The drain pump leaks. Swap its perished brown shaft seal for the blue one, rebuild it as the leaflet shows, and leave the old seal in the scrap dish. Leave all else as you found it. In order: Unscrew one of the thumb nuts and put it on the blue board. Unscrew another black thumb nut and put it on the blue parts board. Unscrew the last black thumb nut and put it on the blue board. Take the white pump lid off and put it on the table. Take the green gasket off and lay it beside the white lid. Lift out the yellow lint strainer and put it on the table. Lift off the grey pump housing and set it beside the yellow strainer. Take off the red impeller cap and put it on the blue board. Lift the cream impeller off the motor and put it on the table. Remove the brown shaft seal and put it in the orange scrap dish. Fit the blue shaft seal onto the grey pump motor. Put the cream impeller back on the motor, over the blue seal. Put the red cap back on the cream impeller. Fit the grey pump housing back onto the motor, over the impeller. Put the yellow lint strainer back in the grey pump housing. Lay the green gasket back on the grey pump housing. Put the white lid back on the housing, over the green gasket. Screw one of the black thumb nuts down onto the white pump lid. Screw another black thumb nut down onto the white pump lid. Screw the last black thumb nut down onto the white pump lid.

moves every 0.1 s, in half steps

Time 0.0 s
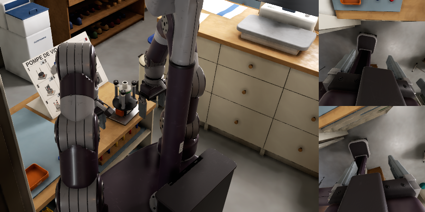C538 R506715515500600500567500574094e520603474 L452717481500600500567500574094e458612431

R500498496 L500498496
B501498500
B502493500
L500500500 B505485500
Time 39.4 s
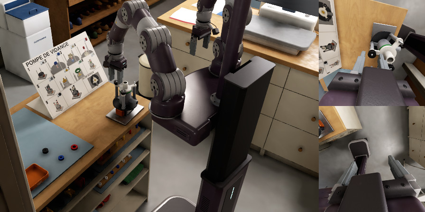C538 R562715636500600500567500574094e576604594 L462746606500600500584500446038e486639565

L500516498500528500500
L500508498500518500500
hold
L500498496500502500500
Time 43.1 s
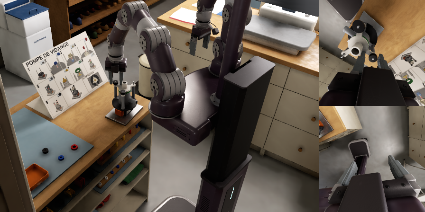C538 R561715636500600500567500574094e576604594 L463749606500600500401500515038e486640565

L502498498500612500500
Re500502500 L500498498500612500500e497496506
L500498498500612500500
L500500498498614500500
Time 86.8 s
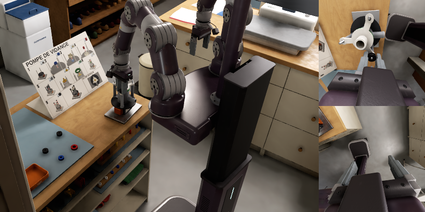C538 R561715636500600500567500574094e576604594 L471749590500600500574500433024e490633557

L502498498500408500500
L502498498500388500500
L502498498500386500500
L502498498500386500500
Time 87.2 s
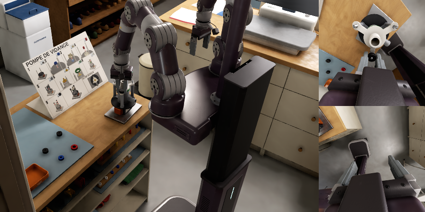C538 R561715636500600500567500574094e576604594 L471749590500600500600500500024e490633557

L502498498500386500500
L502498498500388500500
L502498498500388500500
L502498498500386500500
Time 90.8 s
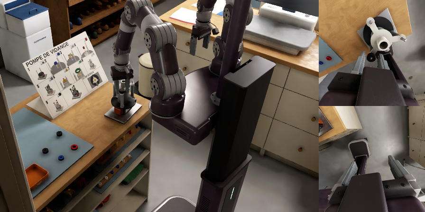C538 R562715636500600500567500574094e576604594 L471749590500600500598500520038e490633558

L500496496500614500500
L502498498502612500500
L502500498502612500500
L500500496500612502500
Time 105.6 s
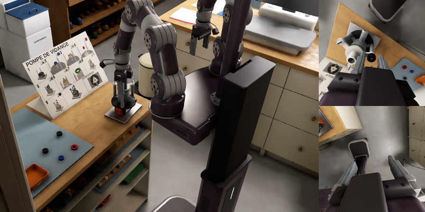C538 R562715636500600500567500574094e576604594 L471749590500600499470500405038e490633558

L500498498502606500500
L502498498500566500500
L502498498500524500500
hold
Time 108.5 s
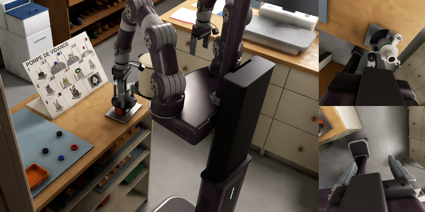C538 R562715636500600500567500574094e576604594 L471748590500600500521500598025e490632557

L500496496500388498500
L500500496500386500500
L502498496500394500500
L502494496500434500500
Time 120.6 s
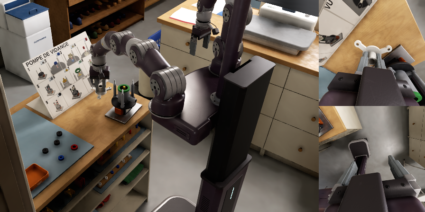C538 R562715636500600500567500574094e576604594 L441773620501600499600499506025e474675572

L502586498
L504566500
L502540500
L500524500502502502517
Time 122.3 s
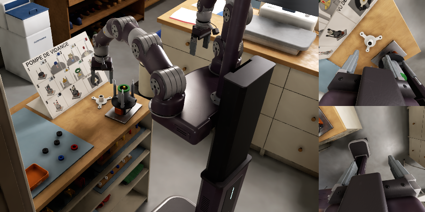C538 R562715636500600500567500574094e576603594 L445754618499600501600501506075e477656571

L554424464
L576444454498498498500
L587468448
L587486448
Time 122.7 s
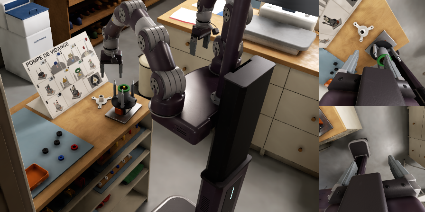C538 R562715636500600500567500574094e576603594 L459742610499600501600501507075e485637565

L572498456
L552502470
L528506483
L513506489
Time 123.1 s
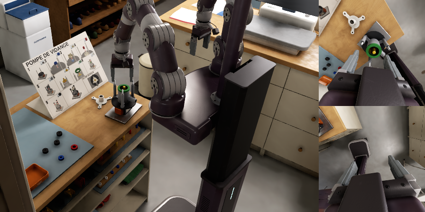C538 R562715636500600500567500574094e576603595 L470743604500600501600500507075e491632563

hold
L502500496
hold
hold
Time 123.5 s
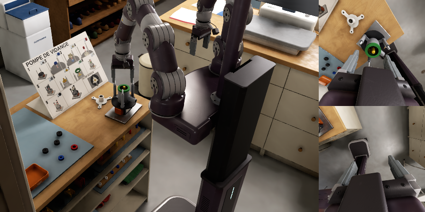C538 R562715636500600500567500574094e576603594 L471743603500600500600500507075e491632563

L506514497
L511530495500498500500
L509542493
L505542494500500500500
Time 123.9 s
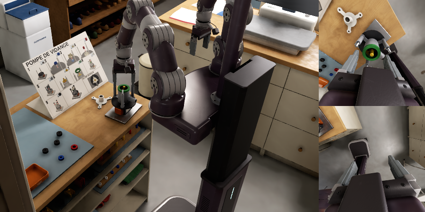C538 R562715636500600500567500574094e576603594 L472750603500600500600500508075e490636565

L502532496
L500518496
L500506496
hold
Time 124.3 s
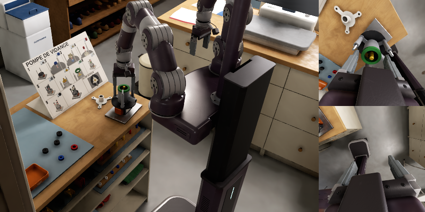C538 R562715636500600500567500574094e576603594 L472754603500600500600500508075e490639567

hold
L500500498500500500460
L500500498500500500460
L500498498500500500460
L500498498500500500490
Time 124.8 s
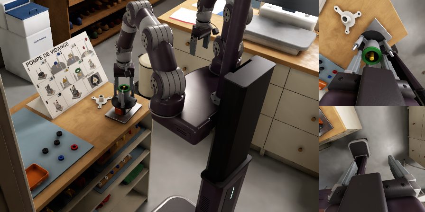C538 R562715636500600500567500574094e576603594 L472754603500600500600500508058e490640567

L500498498500500500490
L500498496500500500490
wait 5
L500484498
L500470498
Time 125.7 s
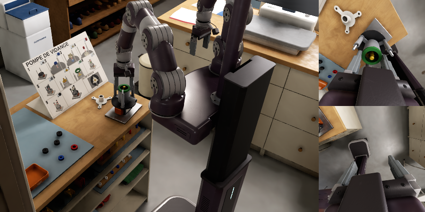C538 R562715636500600500567500574094e576603594 L472753603500600500600500508058e490639566

L502454498
L504446498
L502454496
L500470496500500500500
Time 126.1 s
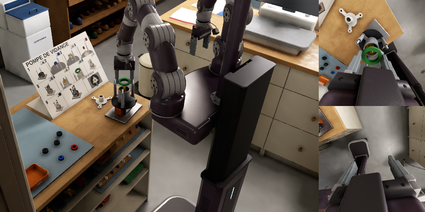C538 R562715636500600500567500574094e576603594 L473743603500600500600500508058e492632563

L500486498
hold
hold
hold
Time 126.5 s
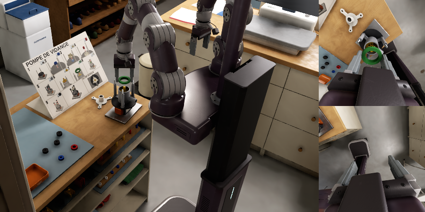C538 R561715636500600500567500574094e576603594 L473742603500600500600500508058e492631563

L481496494
L457496491
L427502488
L407512483
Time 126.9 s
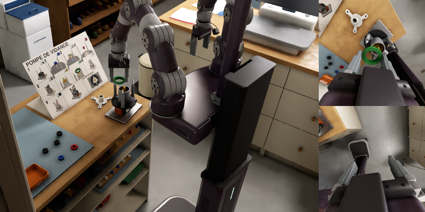C538 R562715636500600500567500574094e576603594 L467742602501600500600500508058e487633562

L402534481502502502500
L410558478
L424576479
L438584483
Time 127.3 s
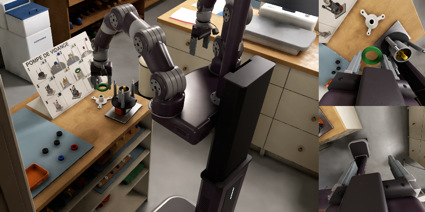C538 R561715636500600500567500574094e576603594 L445753598501600500600499507058e474644561

L443588485500502502500
L445590488
L451596488
L459598489
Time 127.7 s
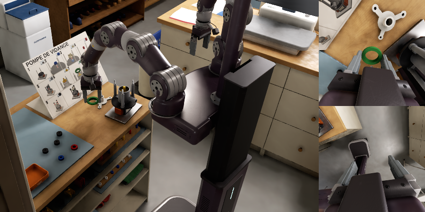C538 R561715636500600500567500574094e576603594 L434773595501600499600499506058e465663562

L473582491
L485560494
L494536497
L500520500502502502517
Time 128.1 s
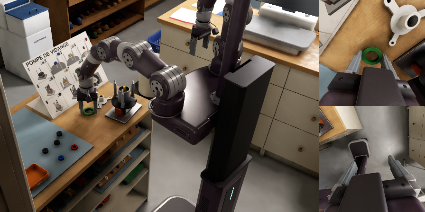C538 R561715636500600500567500574094e576603594 L429787594501600499600500506058e463678562

hold
L502502500
hold
hold
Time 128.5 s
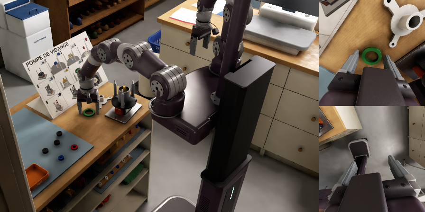C538 R561715636500600500567500574094e576603594 L429788595500600500600500505075e463679562

hold
L510474499
L520448500
L530424505500498500500
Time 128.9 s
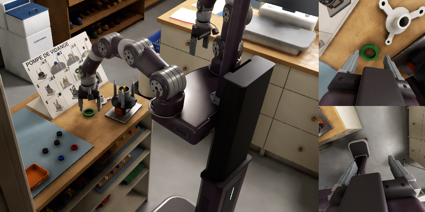C538 R561715636500600500567500574094e576603594 L431783595500600500600500505075e464673562

L541412507500498498460
L550402506500500498460
L552396504498500500460
L560398507498498500485
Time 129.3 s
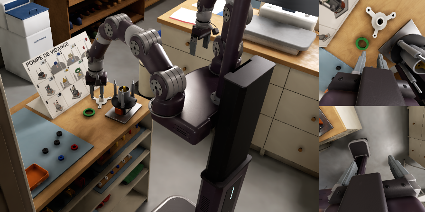C538 R562715636500600500567500574094e576603594 L442760597499600500600501506029e471653562

L565406512
L577422517
L585438518
L591452516
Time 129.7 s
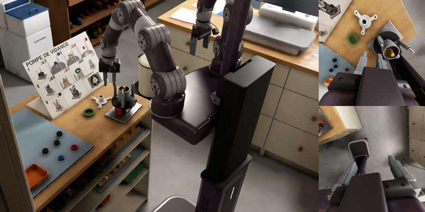C538 R562715636500600500567500574094e576603594 L458746600499600500600501507029e482637561

L591464514498498498500
L575480511
L551492508
L526502503
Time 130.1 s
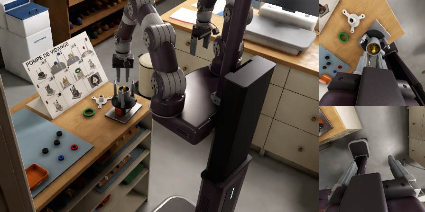C538 R562715636500600500567500574094e576603594 L471742603499600500600501508029e491632562

L510506497
L502504496
hold
hold
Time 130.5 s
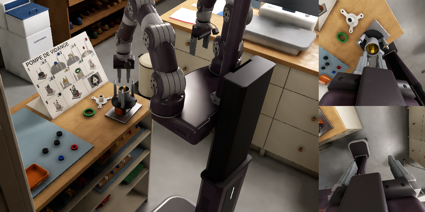C538 R561715636500600500567500574094e576603594 L472743603500600500600500508029e492632563

hold
L502512498
L502526498502500498500
L502540498
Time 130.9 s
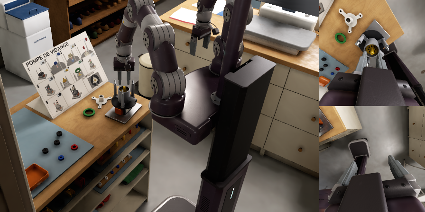C538 R562715636500600500567500574094e576603594 L472747603500600500600500507029e491634564

L500542496
L500532496
L500518496
hold
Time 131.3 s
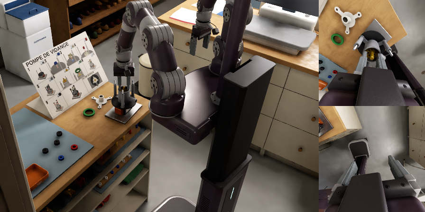C538 R562715636500600500567500574094e576603594 L472753603501600500600499508029e490639566

hold
hold
L500498498500500500471
hold
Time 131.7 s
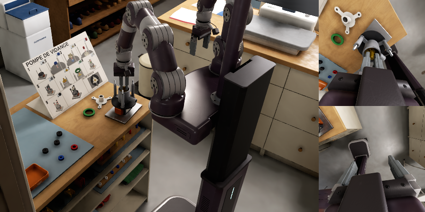C538 R562715636500600500567500574094e576603594 L472753603501600500600499508011e490639566

hold
hold
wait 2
L500480496
L500460496
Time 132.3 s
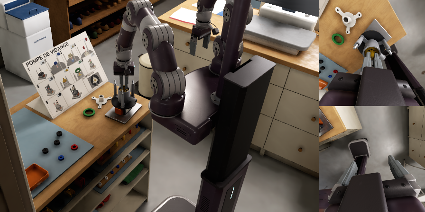C538 R562715636500600500567500574094e576603594 L472752603500600500600500508011e490638566

L500440496
L498430496
L498442498
L498462500
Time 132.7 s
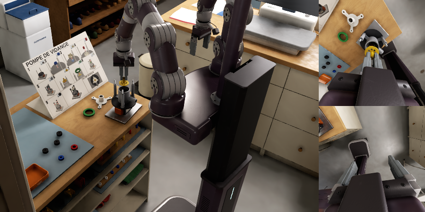C538 R562715636500600500567500574094e576603594 L472739603500600501600500508011e492630561

L498482500
hold
hold
L502498498
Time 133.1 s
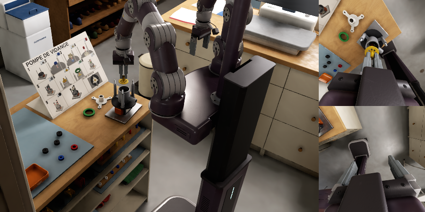C538 R561715636500600500567500574094e576603594 L472737603501600500600499508011e492629561

hold
hold
L480498478
L461500455
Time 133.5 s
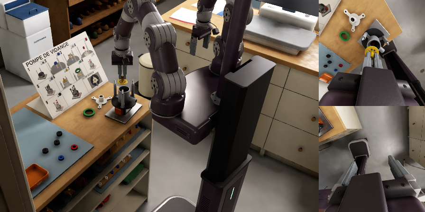C538 R562715636500600500567500574094e576603594 L471737602500600500600500508011e491628560

L446506441
L439514437500500502500
L439532435
L443550437500502502500
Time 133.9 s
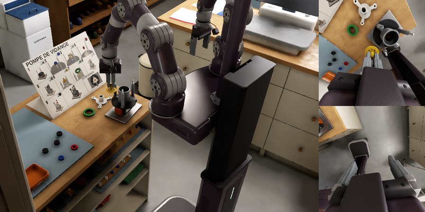C538 R561715636500600500567500574094e576603594 L458741589501600501600499507011e484629554

L447564439
L453568440
L450572442
L448574444500502502500
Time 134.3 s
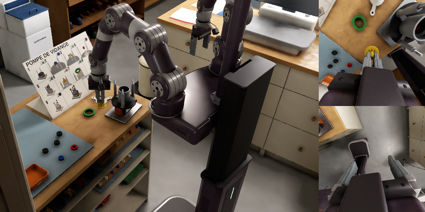C538 R561715636500600500567500574094e576603594 L448755577501600500600499507011e472638552

L444574443
L446574441
L448574444
L453574450
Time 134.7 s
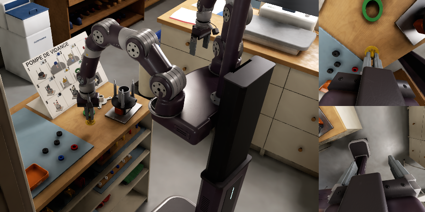C538 R561715636500600500567500574094e576603594 L435773564501600500600499506011e461652547

L466566464
L480554478
L491534489
L498518498500500502518
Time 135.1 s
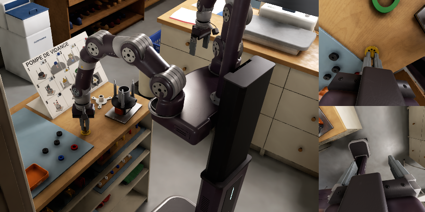C538 R561715636500600500567500574094e576603594 L431783560501600500600499506011e456662545

L502506500
hold
hold
hold
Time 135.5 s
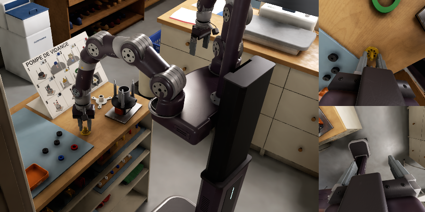C538 R561715636500600500567500574094e576603594 L431784560500600500600500506029e456663545

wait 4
L502498500
hold
hold
hold
L511476507500500500540
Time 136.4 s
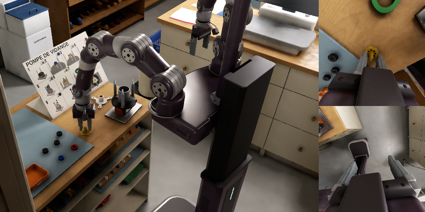C538 R561715636500600500567500574094e576603594 L431784561500600500600500506029e456663545

L522450517500500500540
L535428526500500500534
L546420536
L550418542
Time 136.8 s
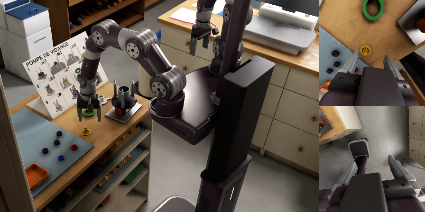C538 R561715636500600500567500574094e576603594 L437771566500600500600500506075e462651548

L549420544
L549420548500498498500
L550418552
L554422557
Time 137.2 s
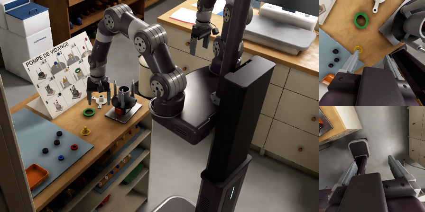C538 R561715636500600500567500574094e576603594 L448754576499600500600501507075e473637551

L561432561
L567450564
L569466568
L567480568500498500500
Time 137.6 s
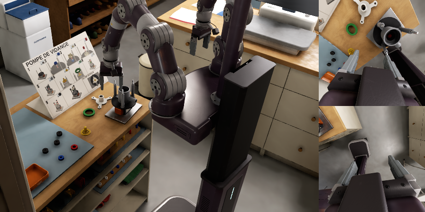C538 R562715636500600500567500574094e576603594 L459744588499600500600500507075e485630556

L563488564
L551498550
L534504536
L520508520
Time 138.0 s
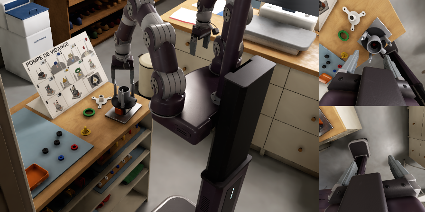C538 R562715636500600500567500574094e576603594 L471743601499600499600501508075e491632562

L509506509502500498500
L504504500
hold
hold
